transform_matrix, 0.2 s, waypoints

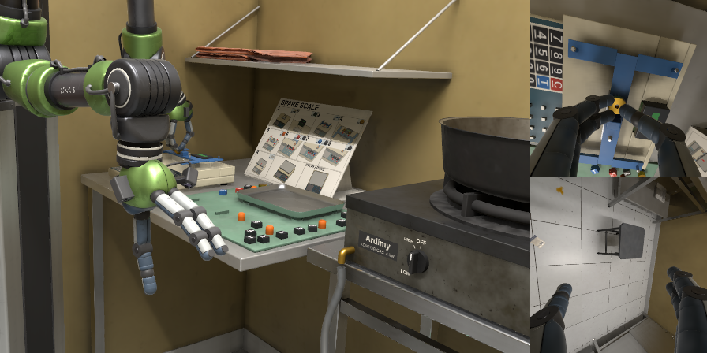R 335 -398 148, 48 -34 -81, 66 -47 58, 126, tips 0 -75 146, 12 74 147, -12 74 147. L 62 728 106, 0 1 -100, 62 78 1, 6, tips 0 10 142, 12 -14 146, -12 -12 145. Base. Camera 498 -1076 423, -8 97 -21, 99 9 5
right matrix: 0.576 0.662 0.479 0.335 0.817 -0.468 -0.336 -0.398 0.002 0.585 -0.811 0.148; gripper: 0.126; thumb: 0.000 -0.075 0.146; index: 0.012 0.074 0.147; middle: -0.012 0.074 0.147
left matrix: -0.782 0.623 -0.001 0.062 0.623 0.782 0.009 0.728 0.006 0.006 -1.000 0.106; gripper: 0.006; thumb: 0.000 0.010 0.142; index: 0.012 -0.014 0.146; middle: -0.012 -0.012 0.145
base: 0.000 0.000 0.000

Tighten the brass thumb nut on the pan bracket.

right matrix: 0.577 0.662 0.478 0.335 0.817 -0.468 -0.337 -0.397 0.001 0.585 -0.811 0.148
left matrix: -0.603 0.798 0.001 0.062 0.798 0.603 0.008 0.729 0.006 0.005 -1.000 0.104; gripper: 0.000; thumb: 0.000 -0.011 0.130; index: 0.012 0.009 0.136; middle: -0.012 0.006 0.136
